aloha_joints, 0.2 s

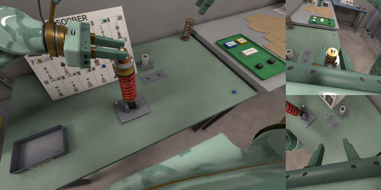R joints 131 66 -102 85 -102 112 -77, 525 -392 360, 15 30 -94, 88 -48 -1, 50. L joints 84 29 -68 108 -79 51 -49, 439 -81 338, -14 -93 -34, -99 15 0, 32. Torso joints 263. Camera 163 -27 544, 50 -21 -84, -39 -92 0
[1.473, 0.511, -1.192, 1.879, -1.384, 0.894, -0.847, 0.29, 2.282, 1.155, -1.787, 1.478, -1.787, 1.952, -1.346, 0.46, 0.263]

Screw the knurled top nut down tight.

[1.474, 0.482, -1.216, 1.890, -1.420, 0.857, -0.796, 0.29, 2.283, 1.157, -1.788, 1.479, -1.787, 1.953, -1.347, 0.46, 0.263]
